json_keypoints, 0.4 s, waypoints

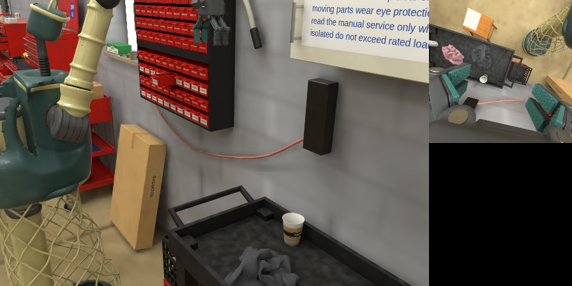R 459 -641 819, -3 -2 -100, 0 100 -2, 112. Camera -282 -1775 981, 52 78 -36, 83 -56 0
{"arm": {"points": [462.8, -638.1, 939.1, 458.7, -707.0, 820.8, 459.2, -575.1, 817.5]}}

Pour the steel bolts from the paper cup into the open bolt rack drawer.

{"arm": {"points": [494.5, -672.7, 853.4, 488.0, -752.6, 742.3, 491.7, -621.6, 726.3]}}
